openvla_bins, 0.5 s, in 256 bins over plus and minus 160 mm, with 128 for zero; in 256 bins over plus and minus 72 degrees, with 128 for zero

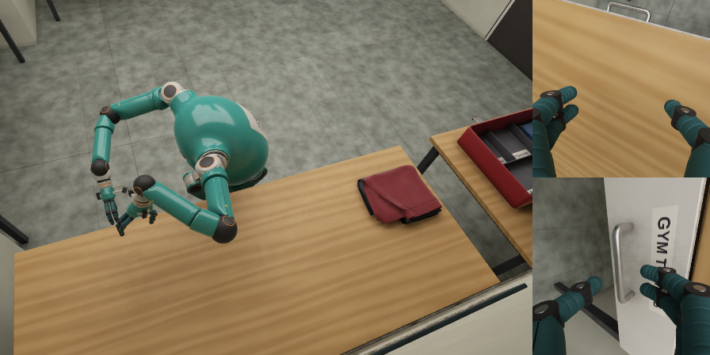R -669 184 1508, 21 96 17, 29 10 -95, 43, tips 0 -31 145, 12 29 147, -12 29 147. L -488 182 1279, -36 66 65, 74 -22 64, 99, tips 0 59 146, 12 -58 147, -12 -58 147. Base. Camera 2130, 8 -55 -83

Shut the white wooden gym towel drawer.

118 86 124 128 128 128 252 128 101 128 128 154 129 128 153 129 128 128 128 128 128 128 203 128 128 128 128 128 128 128 128 128 128 128 128
